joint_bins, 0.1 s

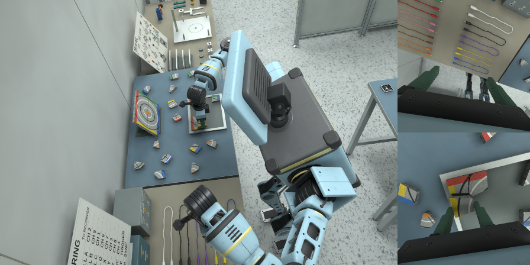R joints 95 83 -79 132 83 -86 56, 349 -366 913, 0 0 -100, -13 -99 0, 48. L joints 143 54 -88 109 115 -108 59, 418 271 1172, -1 0 -100, 0 -100 0, 110. Torso joints 431. Base. Camera 372 616 2158, 1 -59 -80, -97 19 -15

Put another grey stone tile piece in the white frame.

127 128 127 128 127 129 128 88 128 128 128 128 128 128 128 255 128 128 128 128
